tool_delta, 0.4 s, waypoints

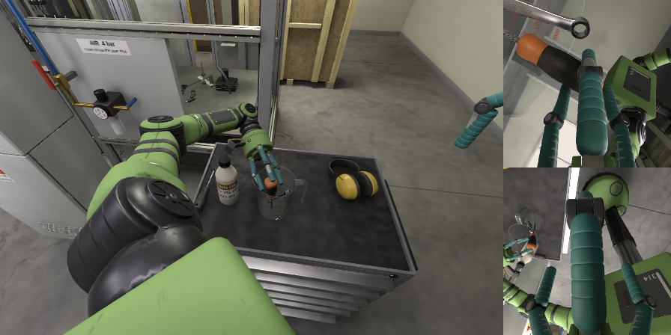R 281 174 151, 0 100 0, 60 0 -80, 102. L 52 459 377, 31 30 -90, 81 -59 8, 48. Camera 645, 0 73 68, 100 0 0

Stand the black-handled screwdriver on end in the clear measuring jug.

R500500500500500500501 L460517485501502500500
